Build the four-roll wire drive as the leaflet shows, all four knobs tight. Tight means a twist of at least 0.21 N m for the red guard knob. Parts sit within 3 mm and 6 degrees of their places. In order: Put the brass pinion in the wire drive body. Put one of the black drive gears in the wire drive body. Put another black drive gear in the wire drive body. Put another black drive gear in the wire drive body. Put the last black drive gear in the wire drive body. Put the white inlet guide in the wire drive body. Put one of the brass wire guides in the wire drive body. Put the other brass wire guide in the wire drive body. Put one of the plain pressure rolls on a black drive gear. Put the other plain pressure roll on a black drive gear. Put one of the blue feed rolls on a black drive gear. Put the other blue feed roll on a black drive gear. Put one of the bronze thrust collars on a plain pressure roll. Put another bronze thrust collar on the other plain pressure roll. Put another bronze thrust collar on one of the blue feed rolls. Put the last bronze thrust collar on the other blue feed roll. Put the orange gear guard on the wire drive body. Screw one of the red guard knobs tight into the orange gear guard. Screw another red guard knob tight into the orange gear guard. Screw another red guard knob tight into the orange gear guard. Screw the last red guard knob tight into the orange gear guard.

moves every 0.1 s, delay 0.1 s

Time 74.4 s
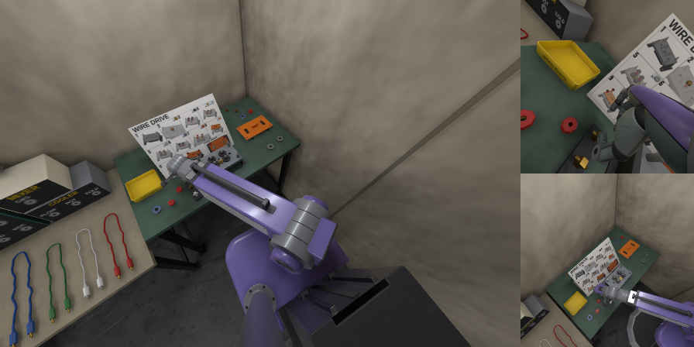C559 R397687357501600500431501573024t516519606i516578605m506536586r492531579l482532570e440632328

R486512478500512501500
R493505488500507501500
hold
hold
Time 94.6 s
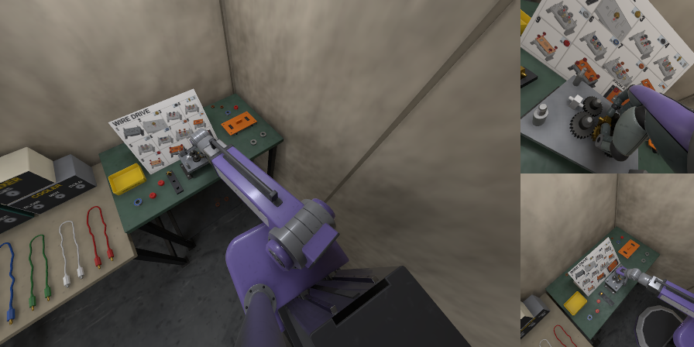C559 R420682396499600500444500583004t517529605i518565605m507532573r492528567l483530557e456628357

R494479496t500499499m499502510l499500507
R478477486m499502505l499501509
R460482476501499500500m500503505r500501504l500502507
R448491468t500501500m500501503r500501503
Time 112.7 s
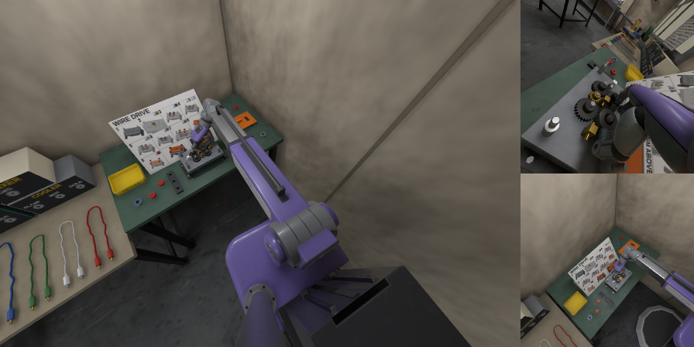C559 R422684405500600500420500440015t518523604i517573606m507532570r493528564l483531556e455630403

R501498499t500499501i500501500
R502495499t499497502i499503500
R503487500500501500500t498494502i499506499m500501505r500500503l500499504
R508479503500505500500i500504500m500502509r499502507l500500504
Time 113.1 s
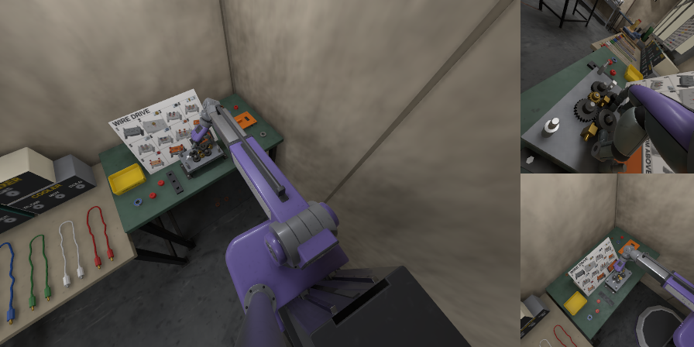C559 R423682405500600500420500440020t517520606i516577605m507532571r493528565l483531557e456629403

R525478511500519500500t500498501i500502500m500502509l500500509
R544485520500535500500m499503509r499501505l500500505
R557495526500546500500m499502507r500501503l500500506
R562503529500550500500m500502506r500501503l500500504
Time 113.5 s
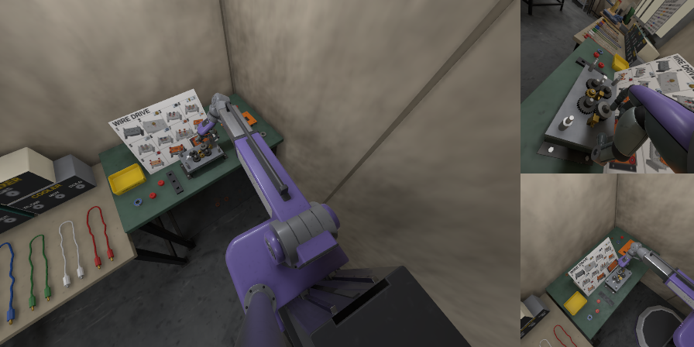C559 R436676412500600499403500476025t517517607i516579605m506536583r492529573l482531565e473624400

R562510529501551500500r500501503l500500504
R562515529501551500500r500501503l500501502
R562518529501551499500l500501502
R562518530501551499500l500501502
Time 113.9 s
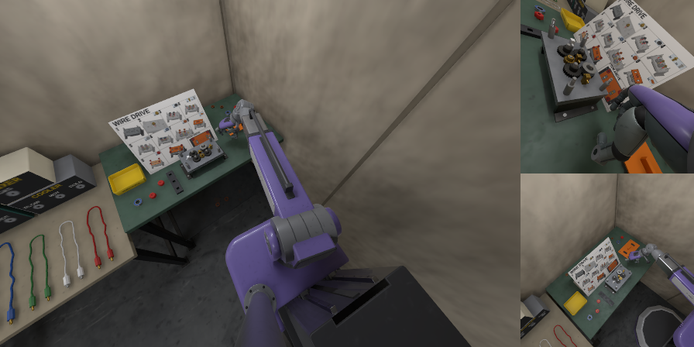C559 R460682424499600499410500543025t517518607i516579605m507537586r492531577l482531568e494628392

R561518529501550499500r499500501l500501502
R562518529501550499500
R562518529501551499500
R560518529501550498500
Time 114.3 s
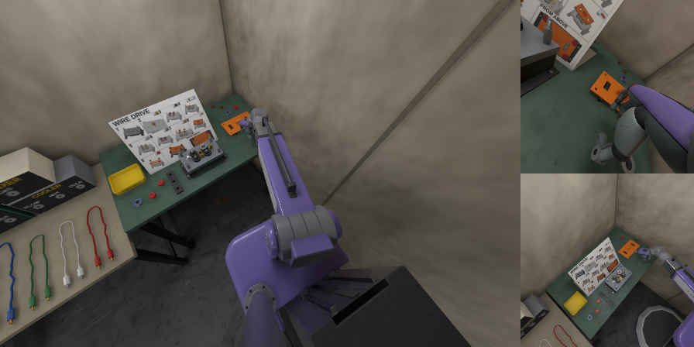C559 R484689435499600498457501590025t517518607i516579605m507537586r491531578l482532570e505634388

R554517527501546498500
R548517523501540498500
R533517516501528498500
R519517509501516498500
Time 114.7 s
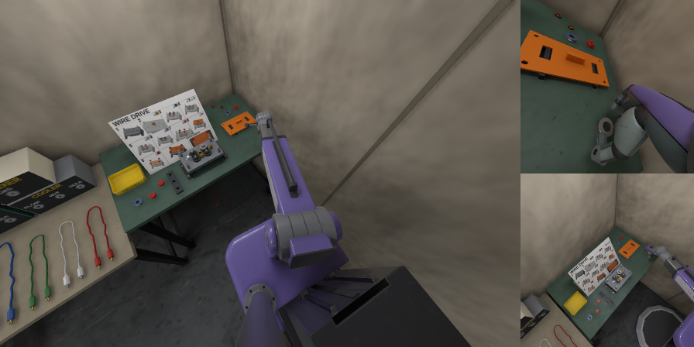C559 R502696444499600499509501600025t517518607i516579605m507537586r491531578l482532570e508639393

R508511504
R503505501501502499500
hold
hold
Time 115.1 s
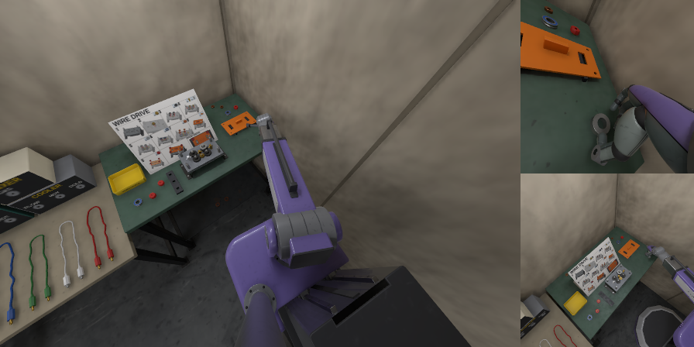C559 R504699445500600500514500599025t517518607i516579605m507537586r491531578l482532570e508642393

hold
R500505499
R500511499
R500513499
R500510499
